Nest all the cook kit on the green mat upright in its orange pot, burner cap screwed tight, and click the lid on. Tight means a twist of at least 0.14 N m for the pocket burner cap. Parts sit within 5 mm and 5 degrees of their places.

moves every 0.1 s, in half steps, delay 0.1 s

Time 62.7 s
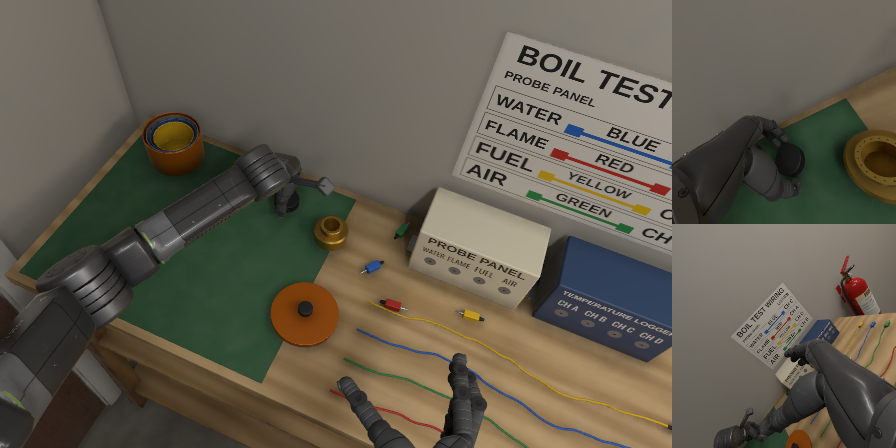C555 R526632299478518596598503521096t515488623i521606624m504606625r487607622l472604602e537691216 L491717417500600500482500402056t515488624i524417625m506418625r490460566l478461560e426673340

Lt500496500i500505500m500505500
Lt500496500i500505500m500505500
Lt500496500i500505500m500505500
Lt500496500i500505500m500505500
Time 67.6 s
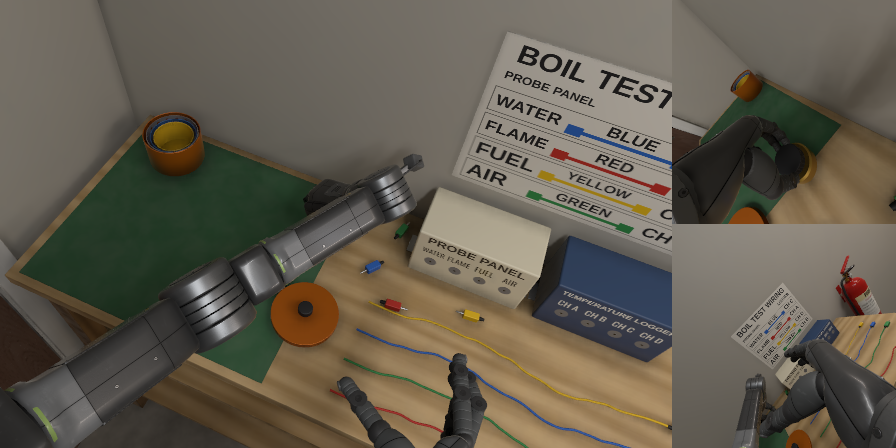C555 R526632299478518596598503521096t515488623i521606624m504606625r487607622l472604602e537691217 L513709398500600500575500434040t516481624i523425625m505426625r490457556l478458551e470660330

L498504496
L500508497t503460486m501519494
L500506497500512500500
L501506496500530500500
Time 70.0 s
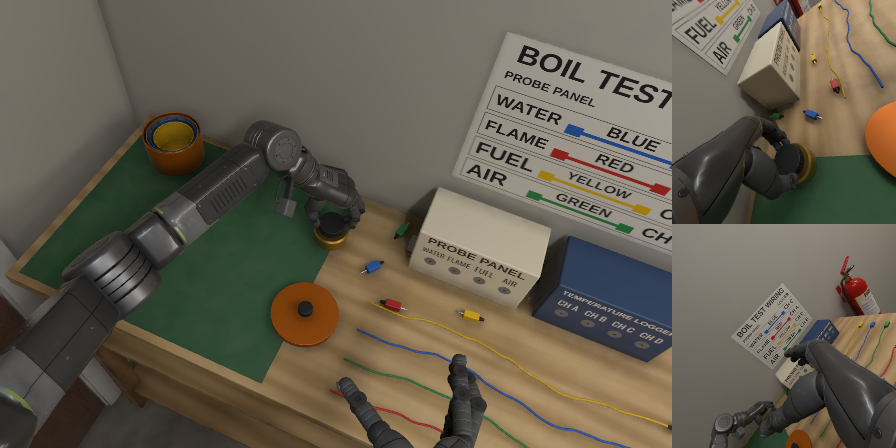C555 R526632299478518596598503521096t515488623i521606624m504606625r487607622l472604602e537691216 L513709398501600501400501499040t514481624i523425625m506426625r490457556l478458551e438666343

hold
hold
L500500497500500500500t504471492i498516497m500514496
L500502494t501491499i499505499m500504499
L500502494500502500500t500501500i500499500m500499500
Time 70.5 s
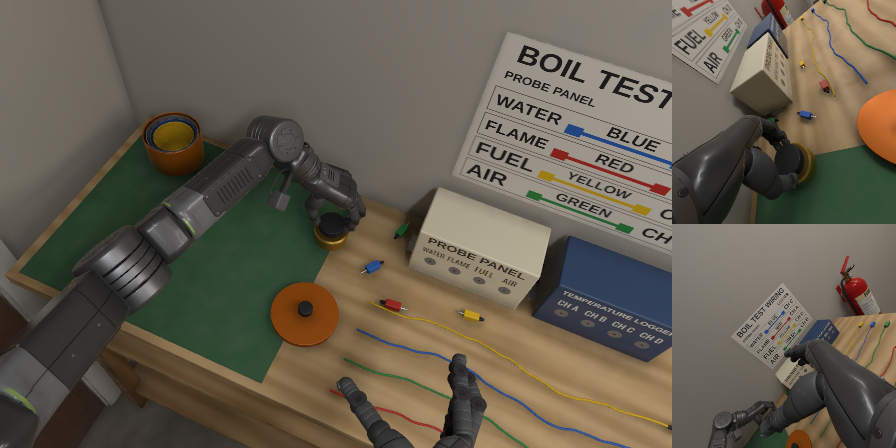C555 R526632299478518596598503521096t515488623i521606624m504606625r487607622l472604602e537691216 L513709398501600500400501507040t514481624i523425625m506426625r490457556l478458551e441663343

L500500494t500501500
L500496494t500501500i500498500m500498500
L498494496500496500500t500501500i500498500m500498500
L500494497500478500500t501506499i500493500m500494500r500501502l500501501
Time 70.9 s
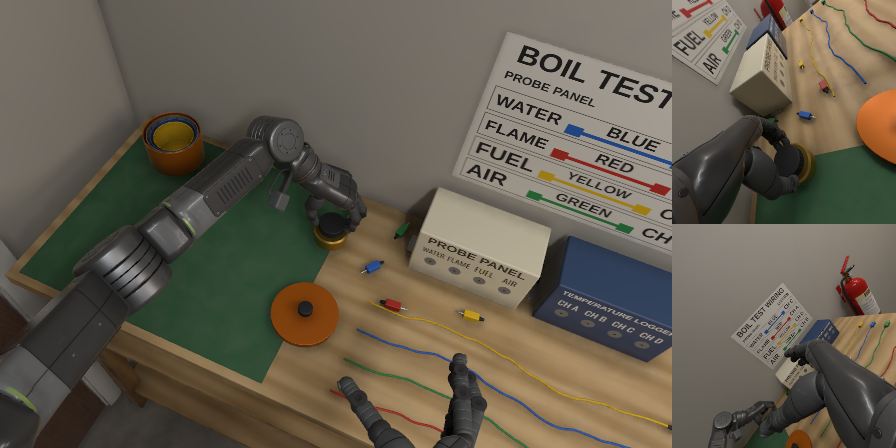C555 R526632299478518596598503521096t515488623i521606624m504606625r487607622l472604602e537691216 L513709397501600500400500508046t514484624i523423625m506424625r490457556l478458551e440664343

L500494497500458500500t501511499i500489500m500489500r500502504l501502504
L498496496500436500500t501510500i500489500m500489500r500501503l501503504
L498496496500420500500i500494500m501494500r500501506l501501505
L500498497500410500500i500499500
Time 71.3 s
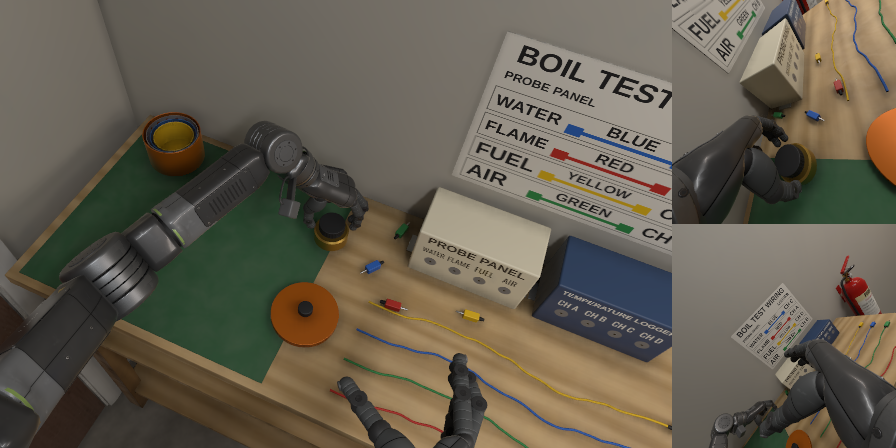C555 R526632299478518596598503521096t515488623i521606624m504606625r487607622l472604602e537691217 L513709397500600500403500476067t515494624i523412625m506412625r490459560l478461554e431670342

L503496497500406500500r500500504l500500502
L503496497501398498500t500499500r500500502l500500502
L503496497501394498500r500500502
L500498497500388500500l501500502
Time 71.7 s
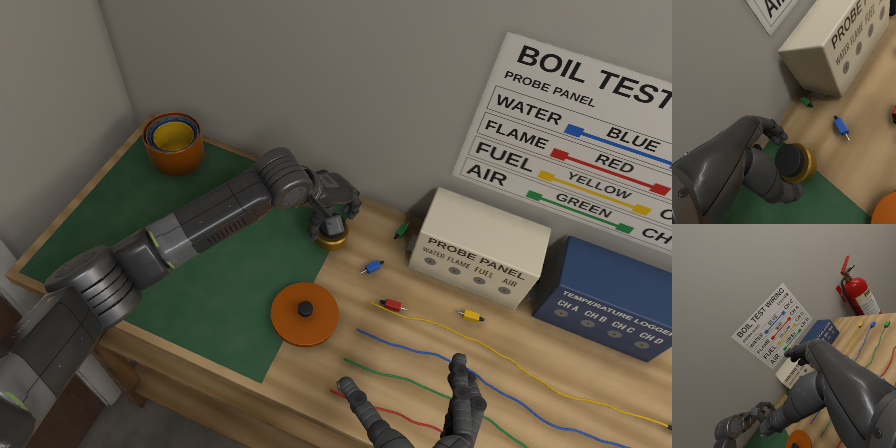C555 R526632299478518596598503521096t515488623i521606624m504606625r487607622l472604602e537691216 L513709397500600500431500427069t515496624i523412625m507412625r490459564l478461557e430673340

L500498497500386500500
L501498498500384500500
L501496498500384500500r500501501
L500496497499394502500
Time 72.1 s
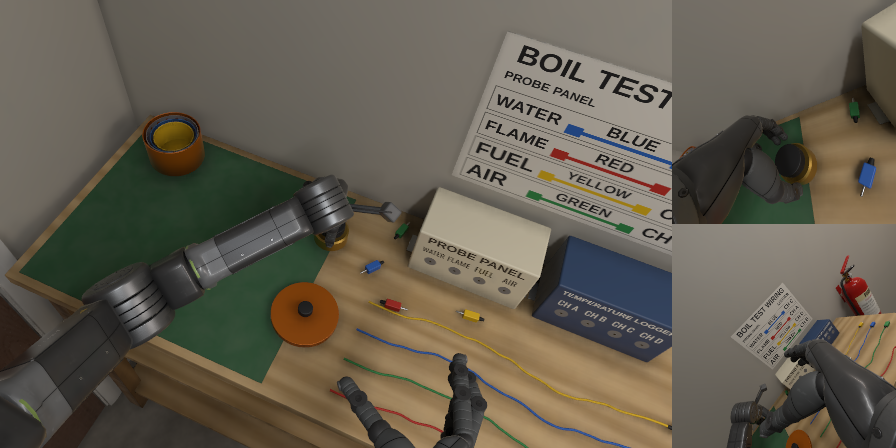C555 R526632299478518596598503521096t515488623i521606624m504606625r487607622l472604602e537691216 L513709398501600500502500400068t515495624i523412625m507412625r490459566l479461559e444676336

L500496494499406502500
L500496494499420502500
L500496494499436502500
L498496496500462503500
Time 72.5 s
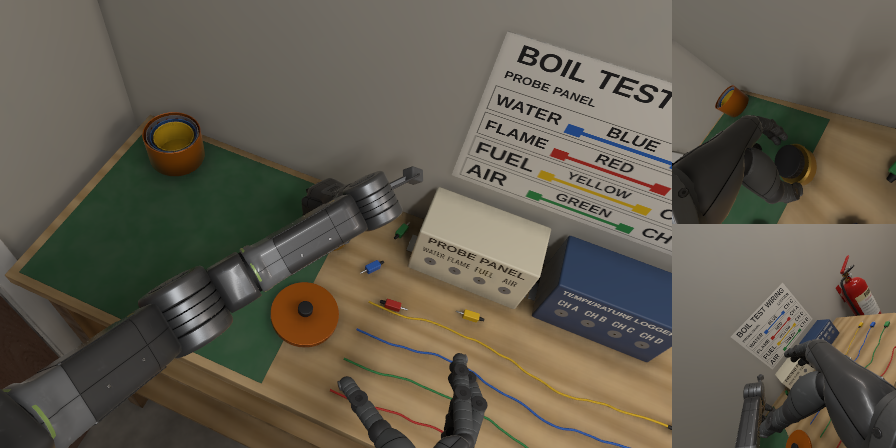C555 R526632299478518596598503521096t515488623i521606624m504606625r487607622l472604602e537691217 L513709398501600500567499426068t515495624i523412625m507412625r490460566l479461559e468663330

hold
L498498496
L498498496500500500500
hold
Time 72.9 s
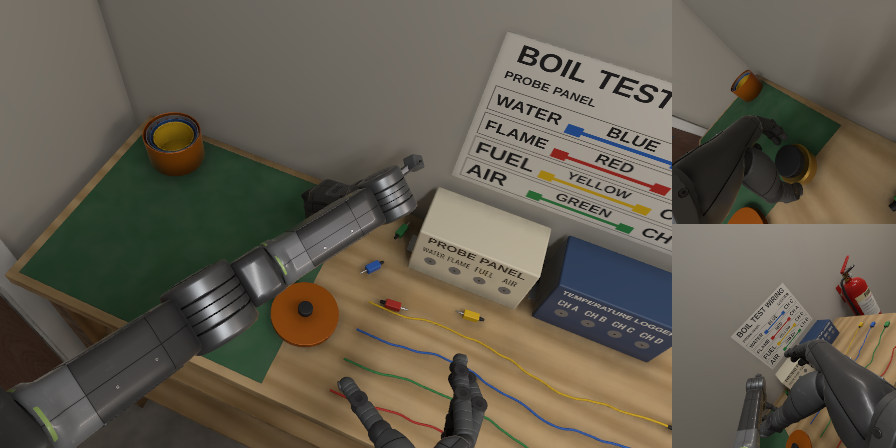C555 R526632299478518596598503521096t515488623i521606624m504606625r487607622l472604602e537691217 L513709398500600500575500434068t515495624i523412625m507412625r490460566l479461559e471660329

L498496496
L498494496
hold
L497496497
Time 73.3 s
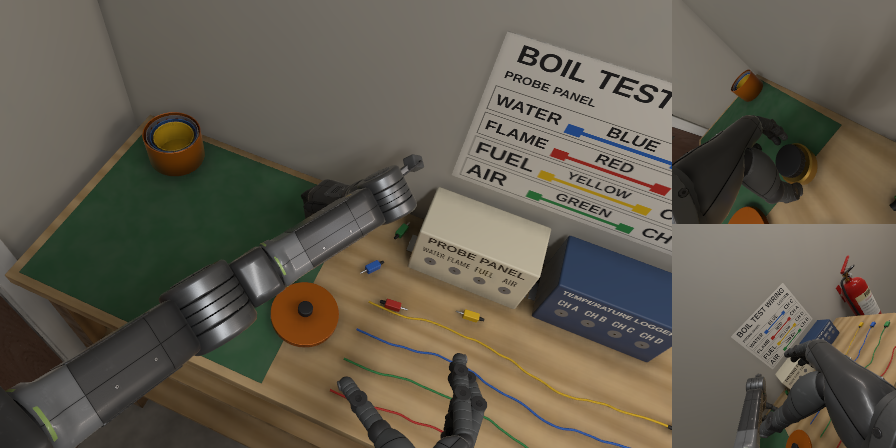C555 R526632299478518596598503521096t515488623i521606624m504606625r487607622l472604602e537691217 L513708397500600500575500434068t515495624i523412625m507412625r490460566l479461559e470660330

hold
hold
hold
Lt500494500i500506500m500505500
hold
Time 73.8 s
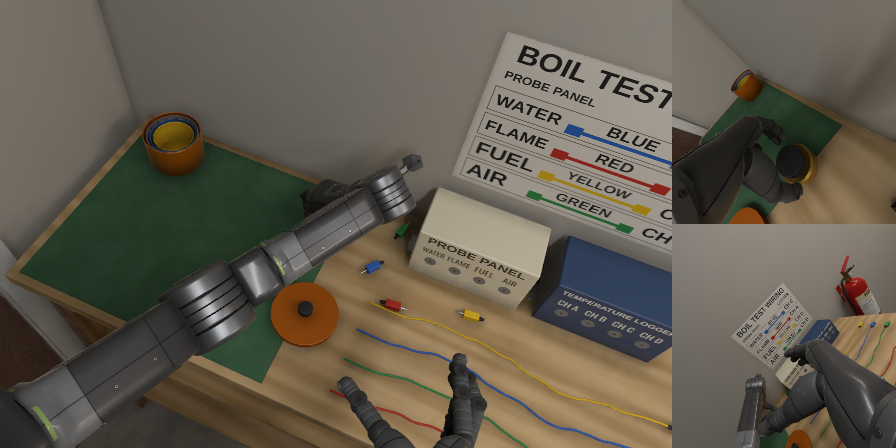C555 R526632299478518596598503521096t515488623i521606624m504606625r487607622l472604602e537691217 L513709397500600500575500434066t515494624i523413625m507413625r490460566l479461559e470661330

Lt500494500i500506500m500505500
Lt500495500i500505500m500505500
Lt500495500i500505500m500505500
Lt500496500i500505500m500505500
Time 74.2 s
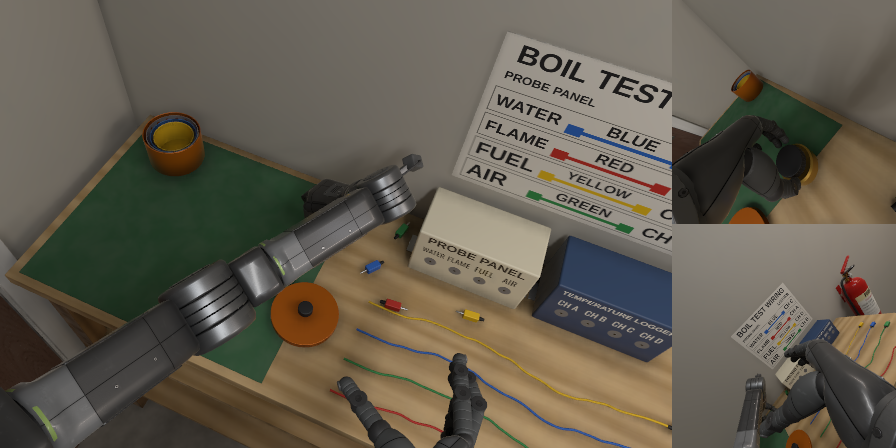C555 R526632299478518596598503521096t515488623i521606624m504606625r487607622l472604602e537691217 L513709397500600500575500434053t515487624i523420625m507419625r490460566l479461559e470661330

Lt500496500i500505500m500505500
Lt500496500i500504500m500505500
Lt500501500i501500500m500505500
L500498497i500499500m500502500
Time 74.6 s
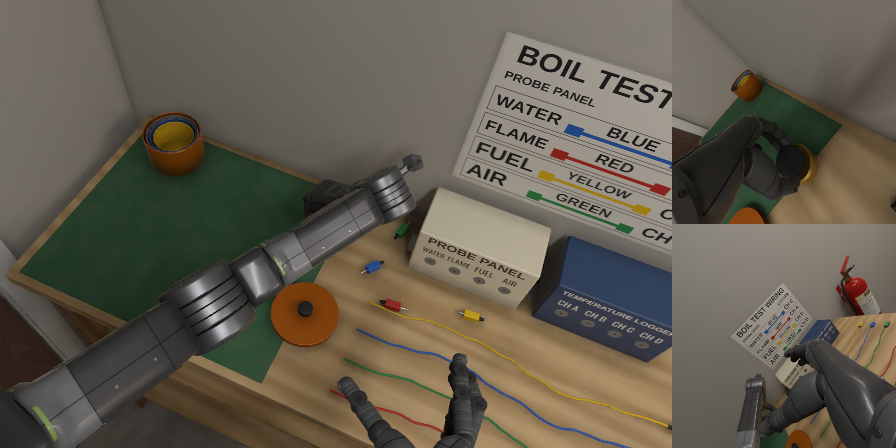C555 R526632299478518596598503521096t515488623i521606624m504606625r487607622l472604602e537691217 L513708397500600500575500434045t515485624i523424625m507425625r490460566l479461559e470661330

L500502497t501486498i499506499m499505498r500500498l500500499
L501504496t503469493i499514497m499512496r500500497l500500497
L498506496t504459487i498521495m499519493r500500497
Lm500519493r500500497l501500497
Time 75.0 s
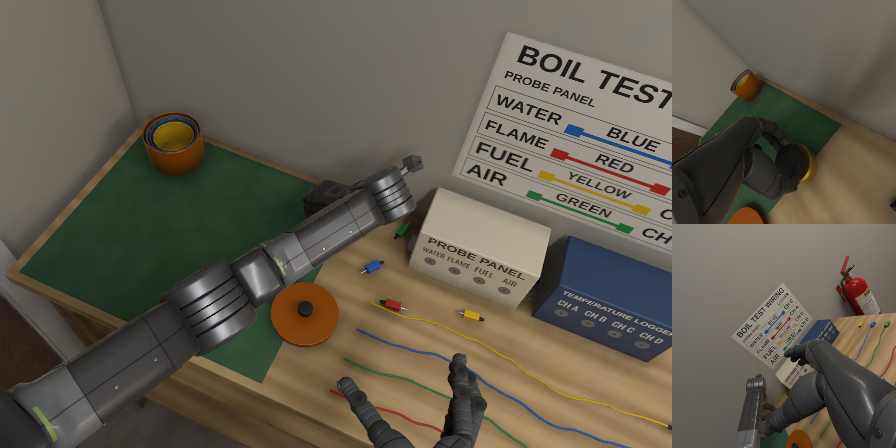C555 R526632299478518596598503521096t515488623i521606624m504606625r487607622l472604602e537691217 L513709397500600500575500434041t515482624i524425625m506426625r490460564l479461557e471661330

Lt503461487i498522495m500521493r500500497
L497504497r500500497l501499498
Lt503460486r500500497l500499498
L500506497
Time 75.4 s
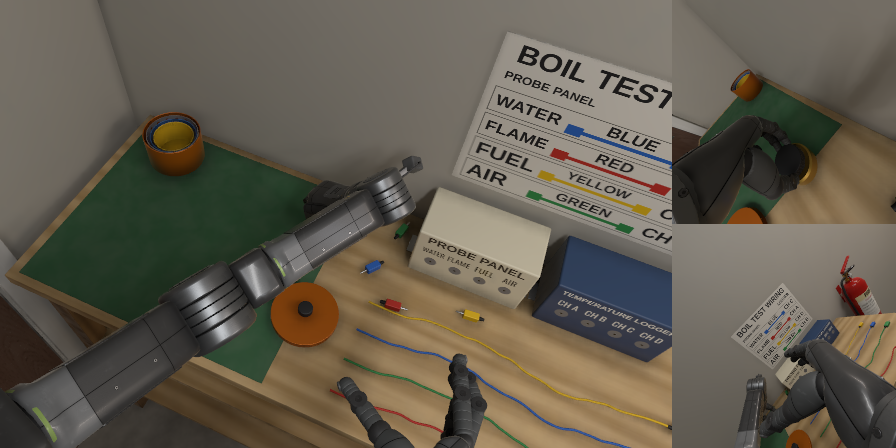C555 R526632299478518596598503521096t515488623i521606624m504606625r487607622l472604602e537691217 L513709397500600501575500434040t515482624i525427625m506427625r490460561l479460555e470661329

Li497520495r500499497l500500498
hold
Lr500499498l500499498
hold
L498506496498510499500
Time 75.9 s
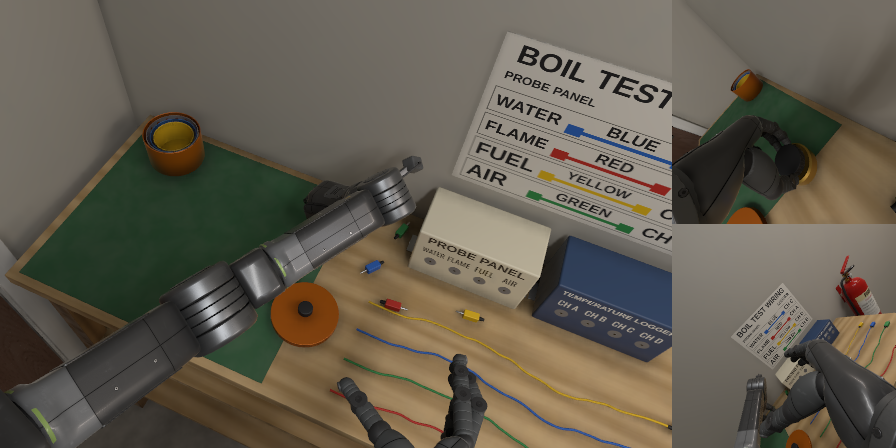C555 R526632299478518596598503521096t515488623i521606624m504606625r487607622l472604602e537691217 L513709397500600501575501434040t514482624i525427625m506427625r490459558l479459552e471660329

L500506497498530499500t505460486r500499499l500499499
L500506497500552500500
L498506496499568502500
L498506496499578502500m499519493r499498499
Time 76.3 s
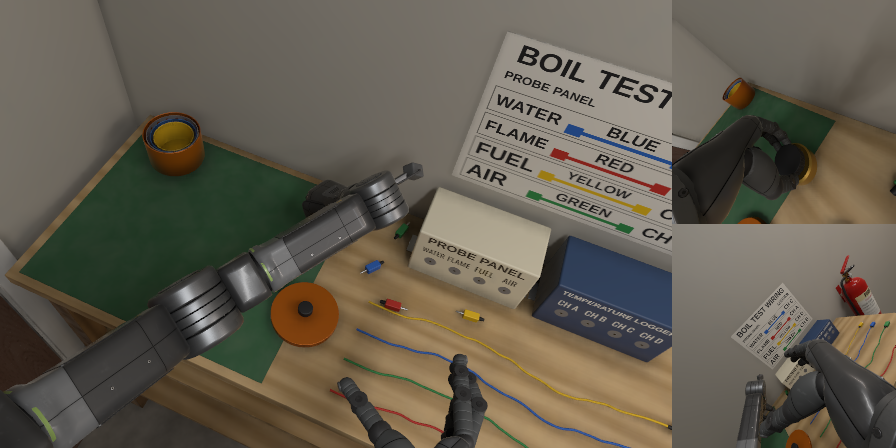C555 R526632299478518596598503521096t515488623i521606624m504606625r487607622l472604602e537691217 L513709398500600501562501422040t514482624i525427625m506427625r490459556l478458551e464667331

L498506496497586500500
L498506496498594499500
L498508496500600500500
L498508496499602502500
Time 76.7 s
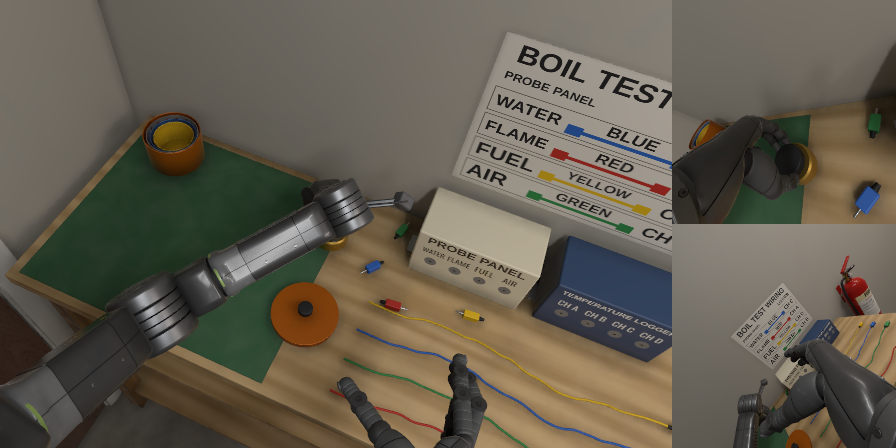C555 R526632299478518596598503522096t515488623i521606624m504606625r487607622l472604602e537691217 L513709398500600500511500401040t515482624i525426625m505427625r490457556l478458551e447676334

L498508496499600502500
L498508496499596502500i496521494
L498508496500594500500
L498508496499590502500
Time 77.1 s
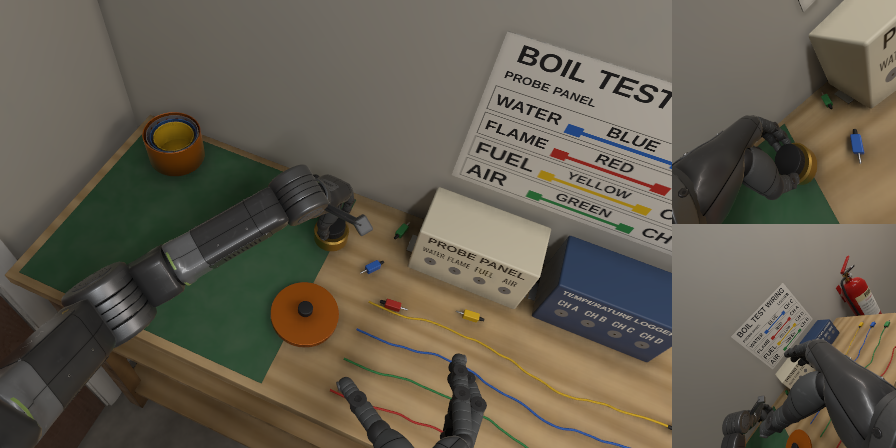C555 R526632299478518596598503521096t515488623i521606624m504606625r487607622l472604602e537691217 L513709398500600501446501416040t515481624i524426625m505427625r490457556l478458551e433677337

L498508496499586502500
L498508496499584502500
L497508497499580502500
L497508497499574502500
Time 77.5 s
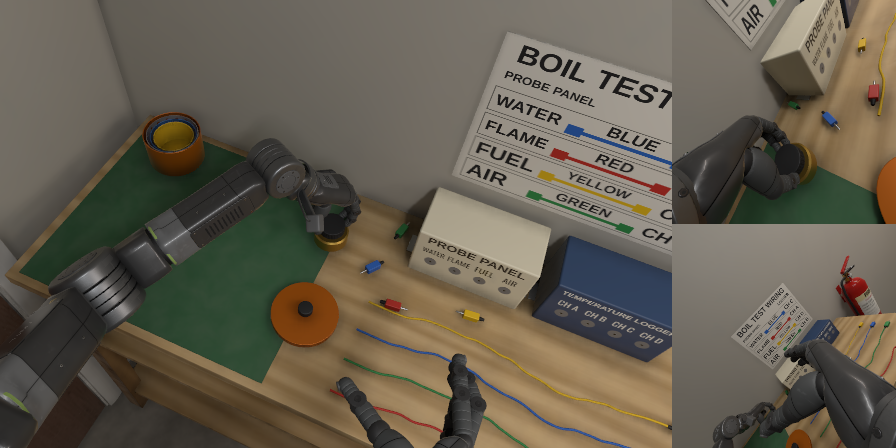C555 R526632299478518596598503521096t515488623i521606624m504606625r487607622l472604602e537691217 L513710397500600501408500460040t516481624i523426625m505427625r490457556l478458551e431672340

L497510497500566500500
L498510496500552500500t502460486m501519494
hold
L498510496499510502500
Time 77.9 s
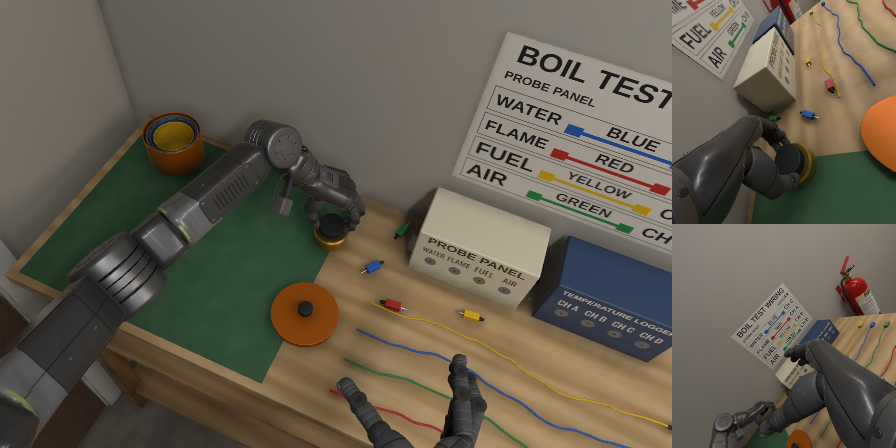C555 R526632299478518596598503521096t515488623i521606624m504606625r487607622l472604602e537691217 L513710397501600501400501504040t516482624i523426625m505427625r490457556l478458551e440665342

hold
hold
hold
L500500497t502468490i498517496m500516495
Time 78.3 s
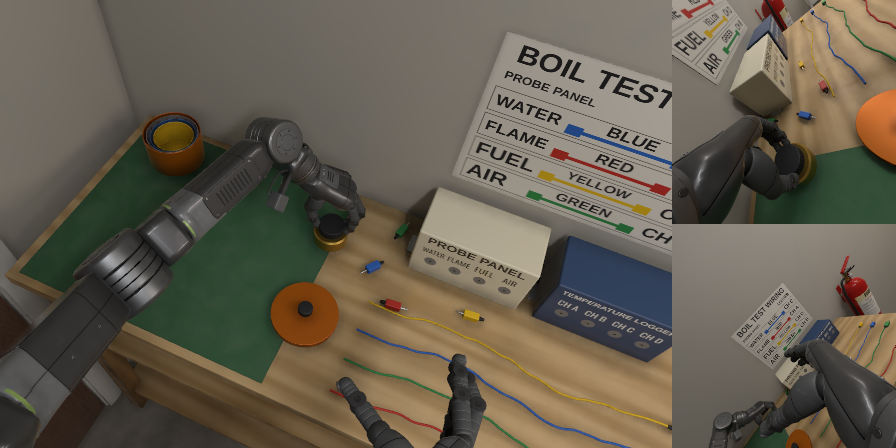C555 R526632299478518596598503521096t515488623i521606624m504606625r487607622l472604602e537691217 L513710397502600500400502508040t515481624i523426625m505427625r490457556l478458551e441664342

L497502497t500487498i499507499m500506499
L497502497t500501500i500499500m500499500
L497500497t500501500
L497496497t500501500i500498500m500498500
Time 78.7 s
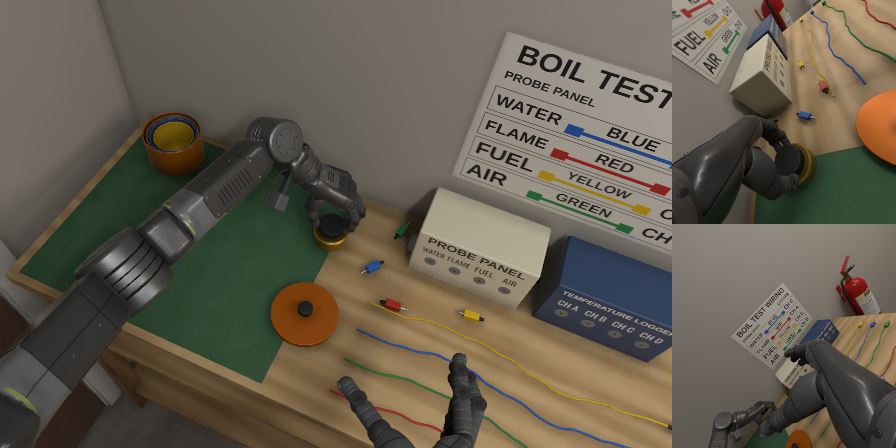C555 R526632299478518596598503521096t515488623i521606624m504606625r487607622l472604602e537691217 L513710397501600500400501508044t514484624i524425625m505426625r490457556l478458551e441664342

L497494497502496501500t500501500i500498500m500498500
L498494496502480501500t500505500i500495500m500495500r500501501l500500501
L500494497500458500500t500509500i500489500m501489500r500502504l500502504
L500496497500436500500t501510500i500487500m501488500l501503504
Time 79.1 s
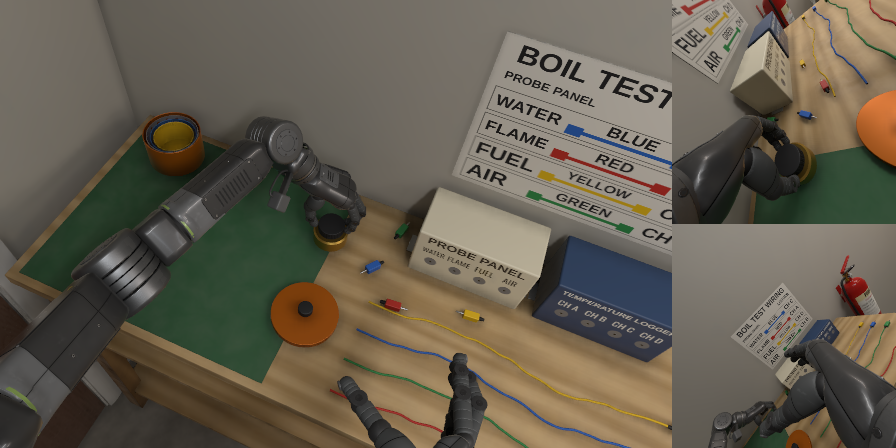C555 R527632299478518596598503521096t515488623i521606624m504606625r487607622l472604602e537691217 L513709397500600500400500503048t514485624i524422625m505423625r490457556l478458551e439666342

L500496497500420500500i500493500m501492500r500501506l501501503
L501498496500408500500i500499500l501502503
L501496496501402498500t500501500r500500502l501502503
L501498496501394498500r500500502l501501503
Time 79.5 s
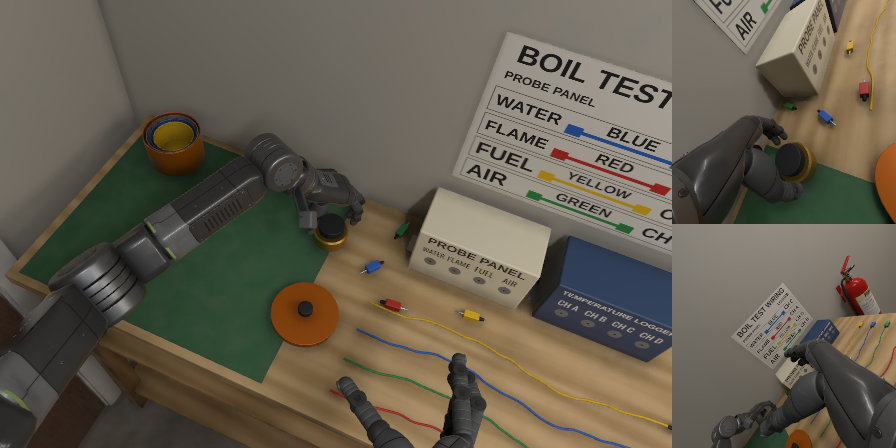C555 R526632299478518596598503521096t515488623i521606624m504606625r487607622l472604602e537691216 L512709397500600500415500447069t515495624i524411625m506411625r490459563l479461556e430674340

L501496496501390498500r500500502
L503496497498388499500
L501496498500386500500r500500502l500500501
L501498498500382500500
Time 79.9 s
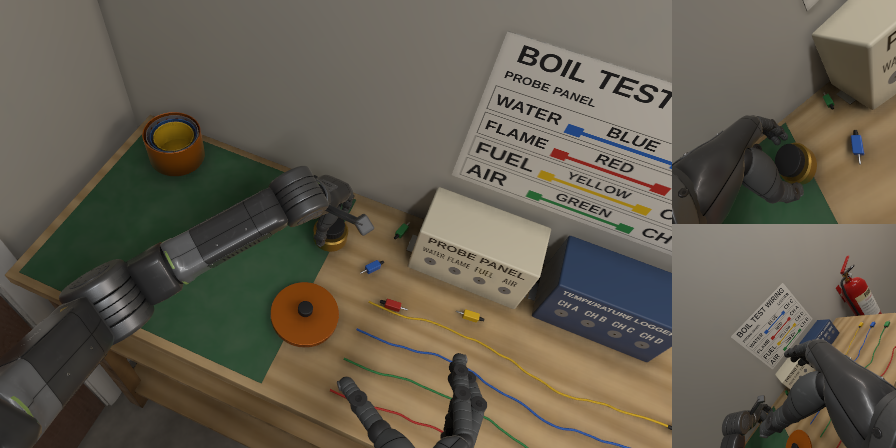C555 R526632299478518596598503521096t515488623i521606624m504606625r487607622l472604602e537691216 L513709397501600500474500403069t515495624i524412625m506411625r490459565l479461558e440677336

L500498497499386502500l500499501
L501496496499394502500
L500496494500406503500
L500496494500422503500
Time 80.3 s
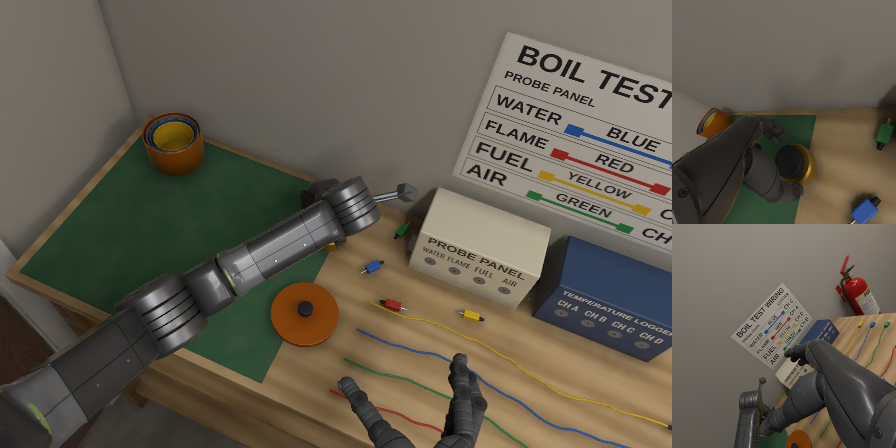C555 R527632299478518596598503521096t515488623i521606624m504606625r487607622l472604602e537691217 L513709398501600500540499408069t515495624i524412625m506411625r490459566l479461559e456673332

L498496496499440502500
L498496496499464502500
hold
L498498496500498500500
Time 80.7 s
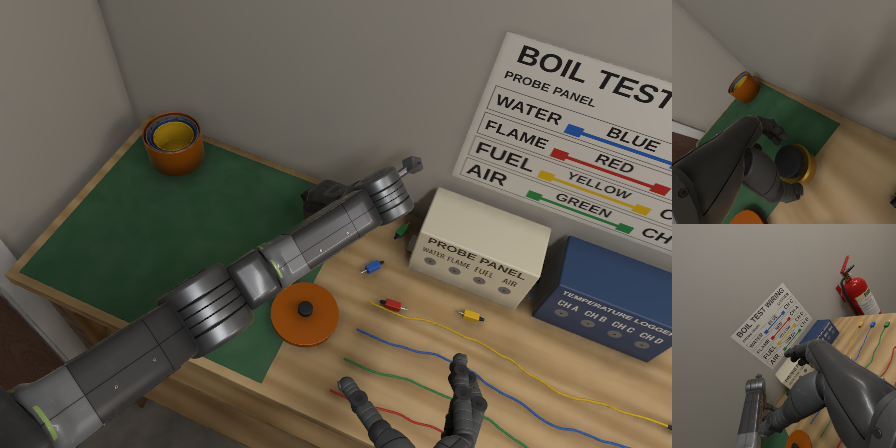C555 R527632299478518596598503521096t515488623i521606624m504606625r487607622l472604602e537691217 L513709398500600500574500433069t515495624i524412625m506411625r490459566l479461559e470662329

hold
hold
hold
L498496496
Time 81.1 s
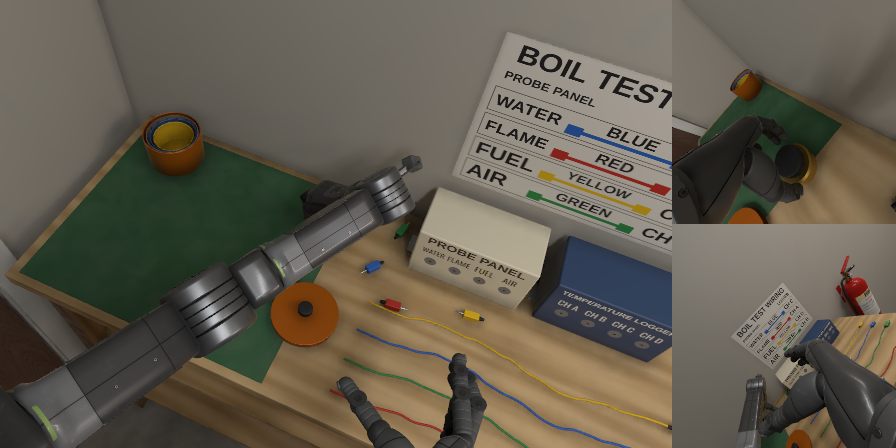C555 R526632299478518596598503521096t515488623i521606624m504606625r487607622l472604602e537691217 L513709397500600500575500434069t515495624i524412625m506411625r490459566l479461559e470661329

L500494494
L498494496
hold
hold
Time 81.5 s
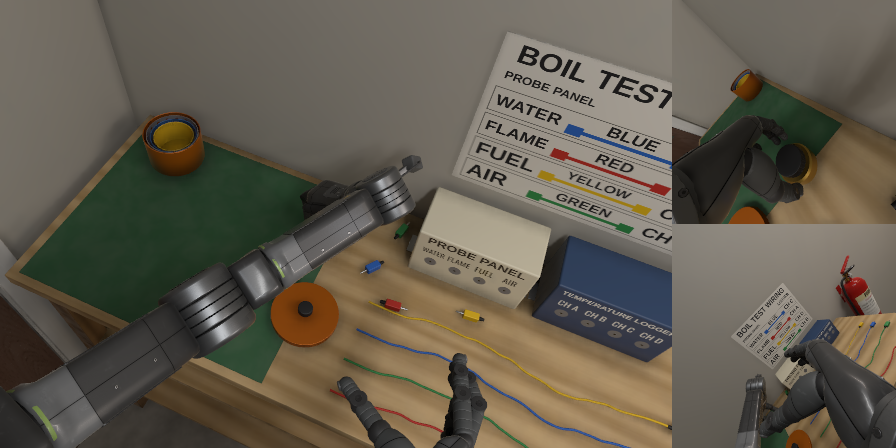C555 R526632299478518596598503521096t515488623i521606624m504606625r487607622l472604602e537691217 L513709397500600500575500434069t515495624i524412625m506411625r490459566l479461559e470662329

hold
Lt500495500i500505500m500505500
hold
Lt500495500i500505500m500505500
Lt500495500i500505500m500505500
Lt500495500i500505500m500505500
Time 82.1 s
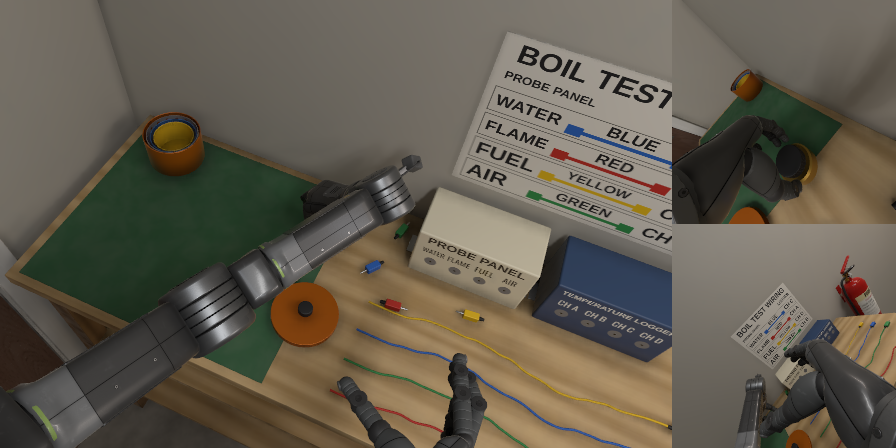C555 R526632299478518596598503521096t515488623i521606624m504606625r487607622l472604602e537691217 L513709397500600500575500434059t515491624i524417625m506416625r490459566l479461559e470662329

Lt500496500i500505500m500505500
Lt500496500i500505500m500505500
Lt500496500i500505500m500505500
Lt500496500i500505500m500505500
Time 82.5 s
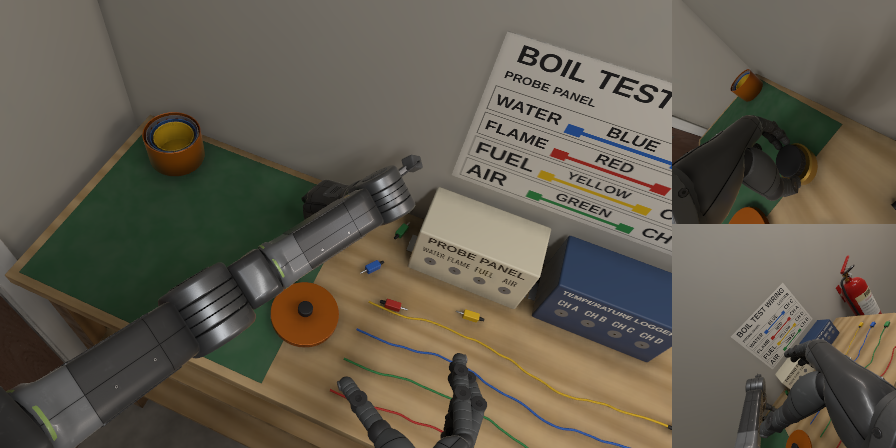C555 R526632299478518596598503521096t515488623i521606624m504606625r487607622l472604602e537691217 L513709397500600500575500434048t515486624i524423625m506422625r490459566l479461559e470662329

L500498497t500501500i500499500m500505500
L500502497t500492499i500503499m500503499
L501504496t501476495i499511498m500509497r500500498l500500498
L500506497t503462489i498518496m500516494r500500497
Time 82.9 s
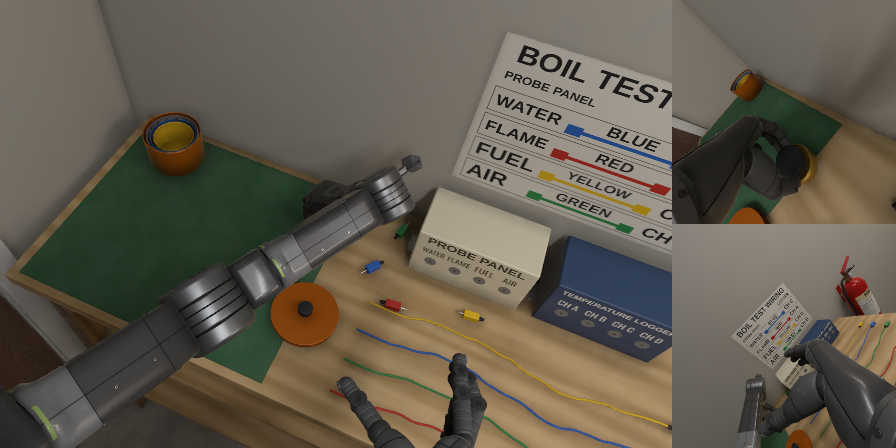C555 R526632299478518596598503521096t515488623i521606624m504606625r487607622l472604602e537691217 L513709397500600500575500434044t515484624i524425625m506426625r490459566l479461559e470662329

L498506496t504460487i498520495m499519493l501500497
Lt505460486i498522495m499520493r500500497
Lr500500497l501499498
Lm500520493l501500498
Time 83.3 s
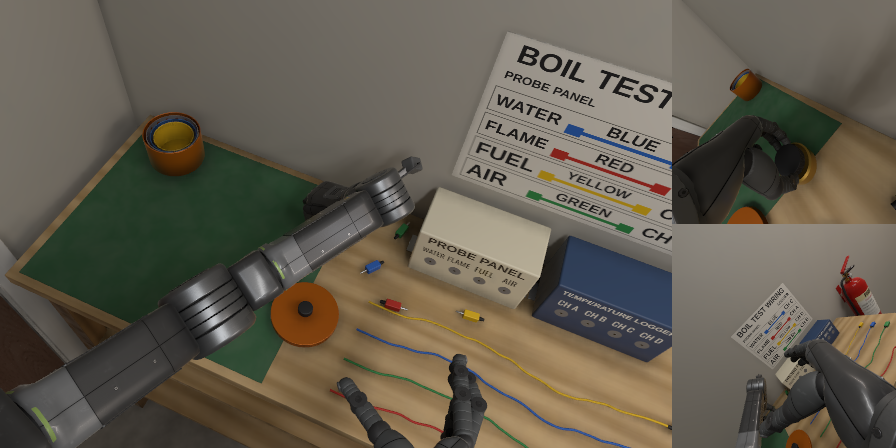C555 R526632299478518596598503521096t515488623i521606624m504606625r487607622l472604602e537691217 L513710397501600500575500434040t515482624i525426625m506426625r490459562l479461556e470662329

L498506499r500500497l500500498
hold
Lr500499497l500500498
L500506497500510500500
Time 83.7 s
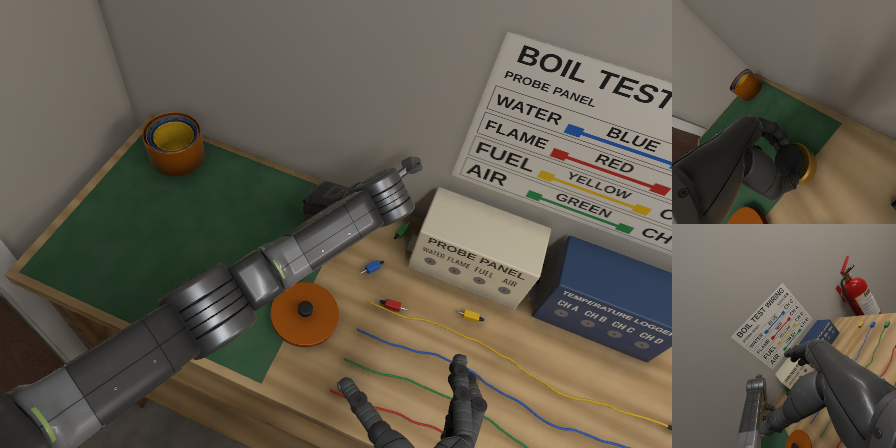C555 R526632299478518596598503521096t515488623i521606624m504606625r487607622l472604602e537691217 L513710397501600500575500434040t515482624i525426625m506426625r490459559l479460554e471662329

L500506497500532500500i497521494r500499498l500499498
L498506499500554500500
L498506499499568502500
L500506497499580502500r500499499l500499499
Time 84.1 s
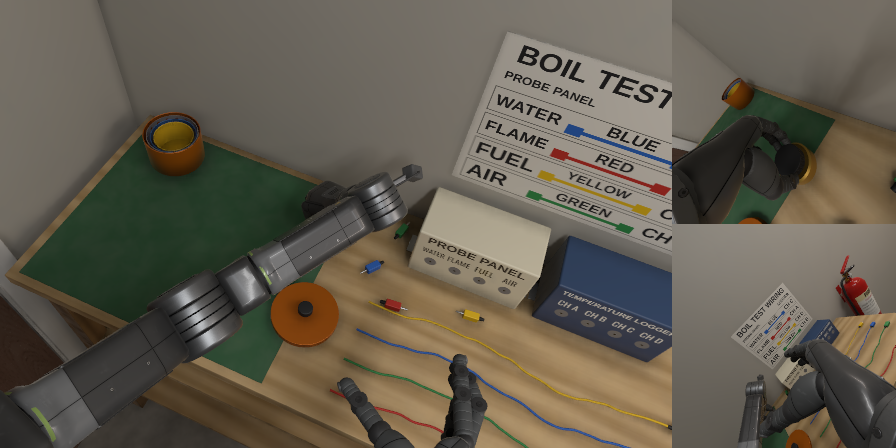C555 R526632299478518596598503521096t515488623i521606624m504606625r487607622l472604602e537691217 L513710397501600501561500421040t515482624i525426625m506427625r490458557l478459552e464669330

L500506497499588502500
L498506496500596500500
L498506496500600500500
L500508494500600500500
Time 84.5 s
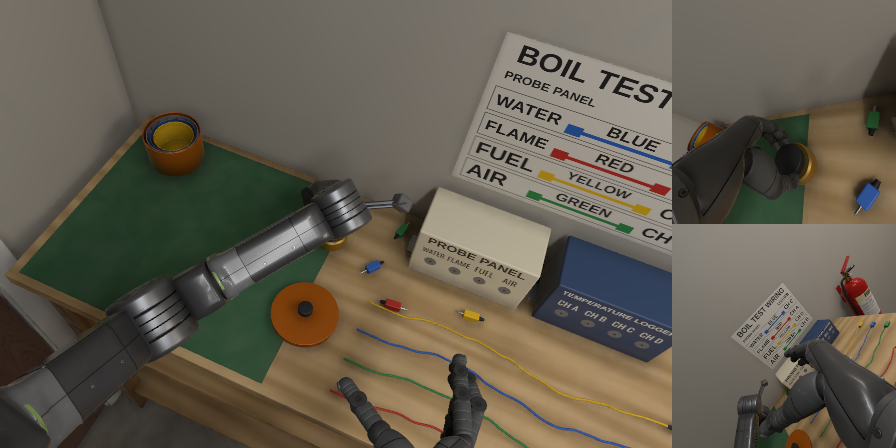C555 R526632299478518596598503522096t515488623i521606624m504606625r487607622l472604602e537691217 L513710397500600500508500400040t515482624i525426625m506427625r490458556l478458551e447678333

L500508494499598502500
L500508494499596502500
L498508496499594502500
L498508496500588500500
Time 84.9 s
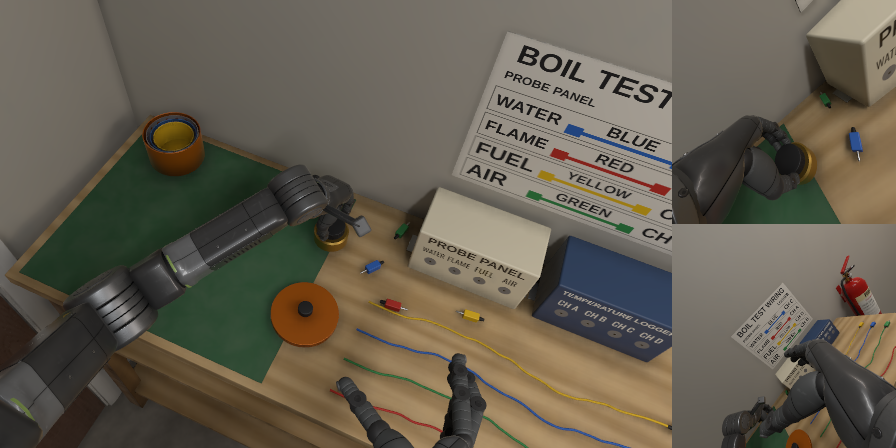C555 R526632299478518596598503521096t515488623i521606624m504606625r487607622l472604602e537691217 L513710397500600501438500421040t516481624i525426625m506427625r490458556l478458551e432677337

L498508496500586500500
L498510496499582502500
L498510496499580502500
L497510495499574502500
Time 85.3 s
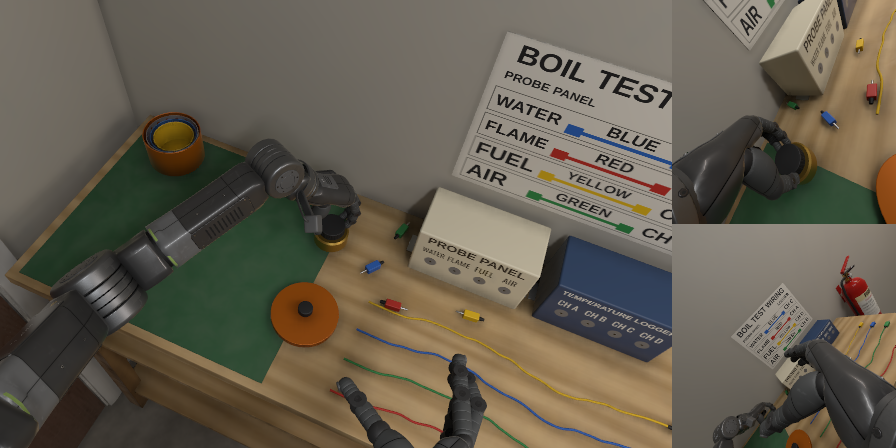C555 R526632299478518596598503521096t515488623i521606624m504606625r487607622l472604602e537691216 L513710397500600501408500461040t516481624i525426625m506427625r490458556l478458551e432673340

L495510496499568502500
L497508495499550502500
L497508495500526500500
hold
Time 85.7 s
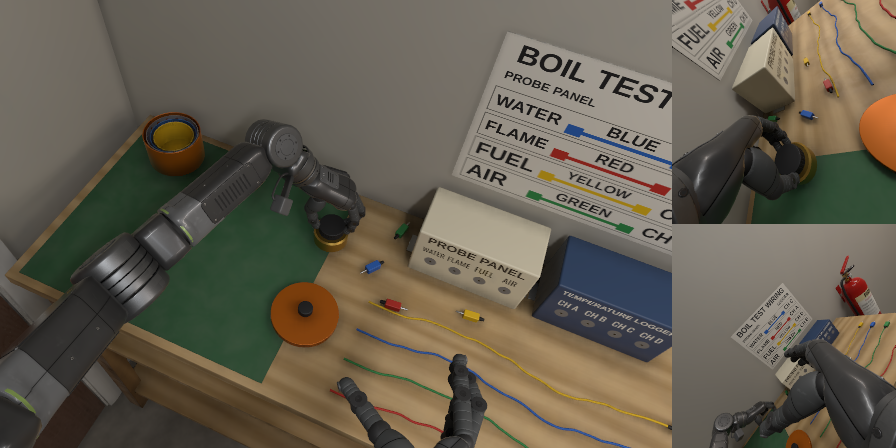C555 R526632299478518596598503521096t515488623i521606624m504606625r487607622l472604602e537691216 L513710397501600500400501504040t516481624i525426625m506427625r490458556l478458551e440666342

hold
hold
L498500496t503469491i497517496m500515496
L495502496t501489498i499506499m500505499
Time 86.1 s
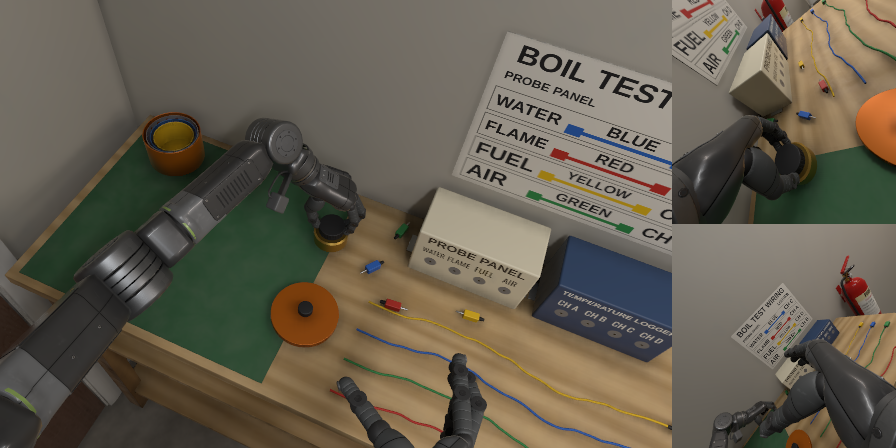C555 R526632299478518596598503521096t515488623i521606624m504606625r487607622l472604602e537691217 L513710397501600501400501508040t516481624i525426625m506427625r490458556l478458551e441665342

Lt500501500i500499500m500499500
L495500496t500501500
L495498496t500501500i500499500m500499500
L497496497500498503500t500502500i500498500m500498500
